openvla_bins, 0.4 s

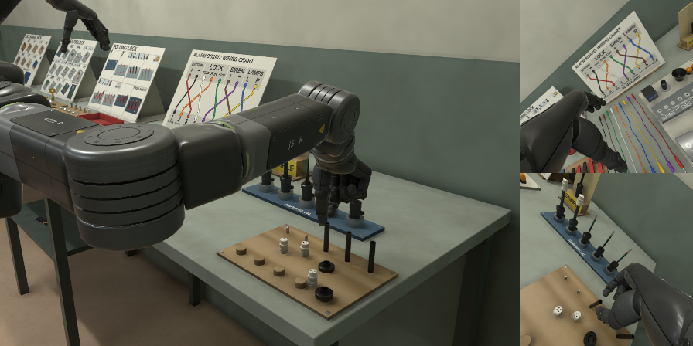R 113 67 793, -7 93 37, 51 -28 81, 10, tips 15 29 124, 15 64 125, 6 44 74, -10 40 66, -22 39 59. L -467 -338 1279, 0 95 32, -74 22 -64, 96, tips 15 12 123, 21 -106 124, 4 -106 125, -13 -107 122, -28 -104 102. Base. Camera 1197, 0 -95 -32

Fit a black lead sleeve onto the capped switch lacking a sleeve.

128 138 131 128 128 128 27 128 128 128 128 128 128 128 128 128 128 128 128 128 128 128 128 128 128 128 128 128 255 128 128 128 128 128 128 128 128 128 128 128 128 128 128 128 128 128 128
